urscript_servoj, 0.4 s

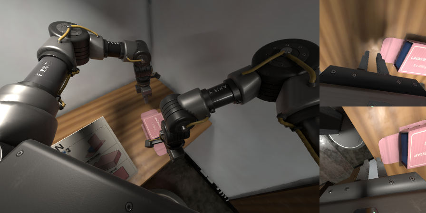R joints 98 -16 -113 113 -64 -2 84, 324 50 71, 0 0 -100, 74 67 0, 22. L joints 95 30 -114 85 -69 6 -84, 574 278 73, 0 0 -100, -75 -66 0, 22. Torso joints 717. Base. Head 20 50. Camera 122 26 628, 60 22 -77, 34 -94 0
servoj([1.7185, -0.2710, -1.9773, 1.9664, -1.1085, -0.0344, 1.4674]) # right
rq_move(204) # right
servoj([1.6576, 0.5270, -1.9932, 1.4808, -1.2035, 0.1103, -1.4610]) # left
rq_move(204) # left
set_torso([0.717])
set_base([0.000, 0.000, 0.0000])
set_head([0.3495, 0.8798])

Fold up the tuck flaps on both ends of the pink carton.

servoj([1.5956, -0.2642, -2.0566, 1.8861, -1.0887, -0.1263, 1.3424]) # right
servoj([1.5533, 0.5260, -2.0029, 1.4515, -1.1279, 0.0403, -1.4305]) # left
set_torso([0.721])
set_base([0.000, 0.000, -0.0001])
